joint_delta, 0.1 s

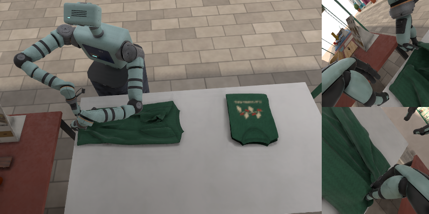R joints 100 42 -97 114 76 -65 92, 446 -8 69, -14 -9 -99, 84 52 -16, 0, tips 13 33 106, 18 43 106, 3 41 107. L joints 63 35 -21 87 110 -110 6, 560 112 172, 0 0 -100, -28 96 0, 30, tips 13 -18 104, 18 -60 106, 3 -61 105. Torso joints 216. Base. Camera 838 759 1284, -45 -22 -87, -38 92 -4

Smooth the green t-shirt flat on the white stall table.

R504506504500499499504500t503531487i499483492m501489494 L500500500500500500500501t500500500i500500500m501500500 B500500500
